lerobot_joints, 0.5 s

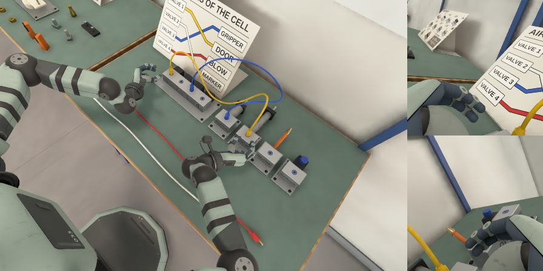R joints 78 33 87 100 36 92 34, 643 -158 90, 95 22 -24, 23 -97 2, 30, tips 12 18 104, 20 61 105, 6 61 105, -8 34 55. L joints 88 47 78 104 46 81 44, 636 273 86, 93 -16 -32, -19 -98 -5, 30, tips 13 -18 104, 20 -61 105, 4 -60 105, -8 -34 55. Torso joints 673. Base. Camera 292 -237 738, 37 26 -89, 68 -73 7
{"right_j1.pos": 78.4, "right_j2.pos": 33.0, "right_j3.pos": 87.3, "right_j4.pos": 100.2, "right_j5.pos": 35.8, "right_j6.pos": 91.6, "right_j7.pos": 34.0, "right_grip.pos": 37, "right_thumb_x.pos": 12.3, "right_thumb_y.pos": 18.4, "right_thumb_z.pos": 104.0, "right_index_x.pos": 19.8, "right_index_y.pos": 60.7, "right_index_z.pos": 105.0, "right_middle_x.pos": 5.6, "right_middle_y.pos": 60.9, "right_middle_z.pos": 104.9, "right_ring_x.pos": -8.3, "right_ring_y.pos": 33.8, "right_ring_z.pos": 55.2, "left_j1.pos": 87.6, "left_j2.pos": 47.0, "left_j3.pos": 78.3, "left_j4.pos": 104.4, "left_j5.pos": 46.0, "left_j6.pos": 80.8, "left_j7.pos": 44.3, "left_grip.pos": 37, "left_thumb_x.pos": 12.9, "left_thumb_y.pos": -18.2, "left_thumb_z.pos": 104.2, "left_index_x.pos": 19.9, "left_index_y.pos": -61.1, "left_index_z.pos": 105.3, "left_middle_x.pos": 4.1, "left_middle_y.pos": -59.8, "left_middle_z.pos": 104.8, "left_ring_x.pos": -8.1, "left_ring_y.pos": -33.5, "left_ring_z.pos": 55.4, "t1.pos": 673.0, "forward.pos": 0.0, "left.pos": 0.0, "turn_left.pos": 0.0}

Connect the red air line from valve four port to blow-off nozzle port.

{"right_j1.pos": 85.9, "right_j2.pos": 53.6, "right_j3.pos": 95.5, "right_j4.pos": 116.7, "right_j5.pos": 49.5, "right_j6.pos": 66.4, "right_j7.pos": 26.3, "right_grip.pos": 37, "right_thumb_x.pos": 12.5, "right_thumb_y.pos": 18.5, "right_thumb_z.pos": 104.1, "right_index_x.pos": 19.8, "right_index_y.pos": 60.7, "right_index_z.pos": 105.0, "right_middle_x.pos": 5.6, "right_middle_y.pos": 61.4, "right_middle_z.pos": 105.0, "right_ring_x.pos": -8.3, "right_ring_y.pos": 34.2, "right_ring_z.pos": 55.5, "left_j1.pos": 104.1, "left_j2.pos": 66.1, "left_j3.pos": 76.4, "left_j4.pos": 115.0, "left_j5.pos": 53.1, "left_j6.pos": 57.1, "left_j7.pos": 22.5, "left_grip.pos": 37, "left_thumb_x.pos": 12.7, "left_thumb_y.pos": -18.3, "left_thumb_z.pos": 104.2, "left_index_x.pos": 19.9, "left_index_y.pos": -61.4, "left_index_z.pos": 105.7, "left_middle_x.pos": 4.8, "left_middle_y.pos": -60.8, "left_middle_z.pos": 104.8, "left_ring_x.pos": -8.1, "left_ring_y.pos": -33.5, "left_ring_z.pos": 55.5, "t1.pos": 672.9, "forward.pos": 0.0, "left.pos": 0.0, "turn_left.pos": 0.0}
